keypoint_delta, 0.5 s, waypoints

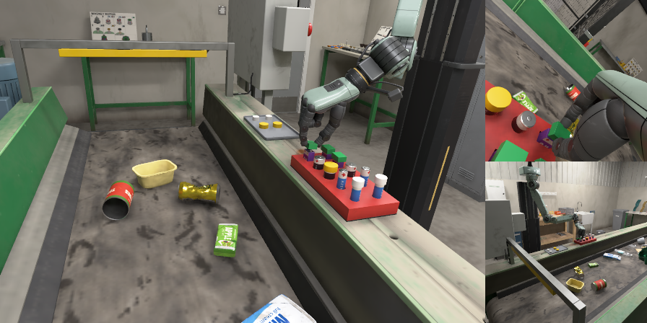R 188 308 830, -17 98 14, -97 -14 -20, 8, tips 19 36 149, 21 74 151, 9 54 76, -14 52 68. Base. Camera 590, 2 41 91, 100 -5 0

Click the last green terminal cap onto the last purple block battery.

R504505497488497505504499507t501508498i501492498m500500499r500500500 B500500500
